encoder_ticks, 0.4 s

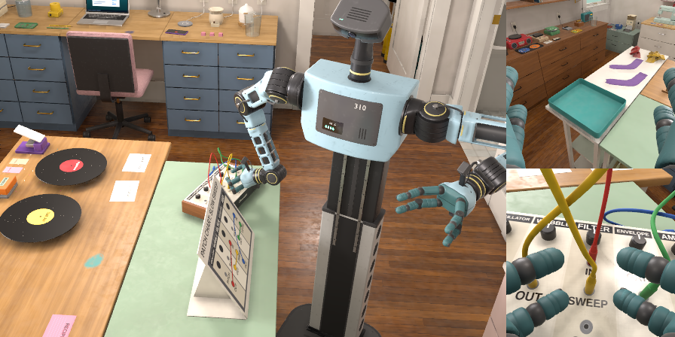R joints -46 48 -48 88 149 95 79, -52 -505 102, 2 -92 -40, -99 -7 12, 34, tips 19 -25 109, 19 25 110, -19 25 110, -19 -25 109. L joints 74 99 -67 119 -60 14 -114, 544 329 631, 88 -45 -15, -45 -89 0, 112, tips 19 66 131, 19 -66 131, -19 -66 131, -19 66 131. Torso joints 934. Base. Camera 1577 447 1374, -75 -39 -54, -47 88 2
1526,2589,1505,3045,3746,3123,2945,34,19,-25,109,19,25,110,-19,25,110,-19,-25,109,2889,3175,1280,3407,1362,2213,748,112,19,66,131,19,-66,131,-19,-66,131,-19,66,131,934,0,0,2048

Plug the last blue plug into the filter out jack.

1522,2561,1482,3102,3723,3202,2928,34,19,-25,109,19,26,110,-19,25,109,-19,-26,109,2889,3175,1283,3407,1360,2214,750,112,19,66,131,19,-66,131,-19,-66,131,-19,66,131,933,0,0,2048
